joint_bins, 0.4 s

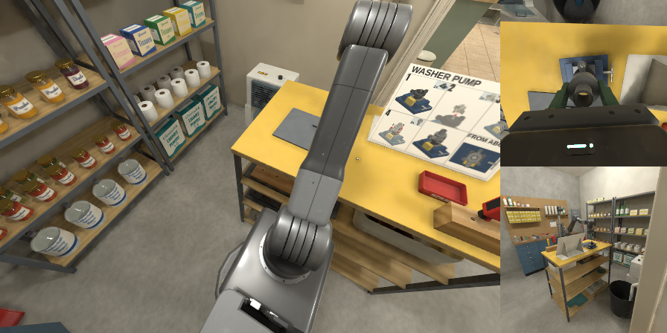R joints -6 54 41 0 77 0, 769 10 1059, 15 2 -99, 10 -100 0, 54. Torso joints 487. Base. Head 29 54. Camera -103 35 1519, 51 28 -81, 48 -88 0

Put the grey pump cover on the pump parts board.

122 119 144 127 122 134 95 128 128 128 128 128 128
